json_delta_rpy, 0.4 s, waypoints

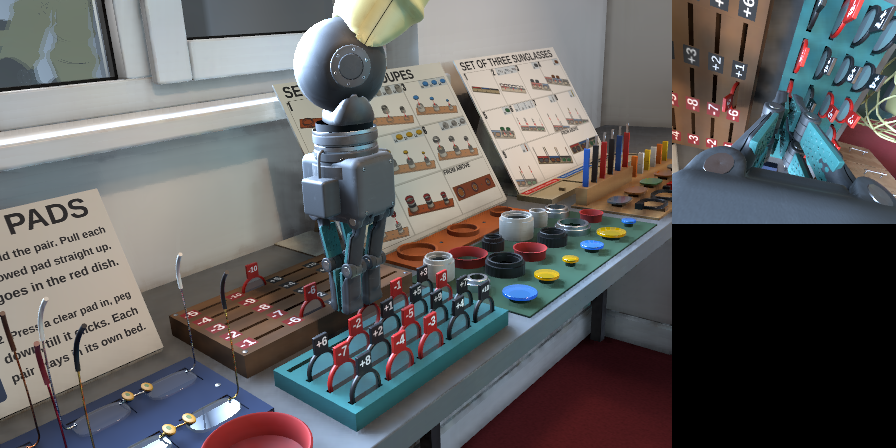R 563 19 41, 0 0 -100, -100 10 0, 3. Camera 198 463 294, 63 -72 -30, -77 -64 -8

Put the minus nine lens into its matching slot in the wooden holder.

{"arm": {"position": {"x": 20.4, "y": 0.8, "z": 44.5}, "rotation": {"roll": 0.5, "pitch": 0.1, "yaw": -0.7}, "grip": 0.00}}
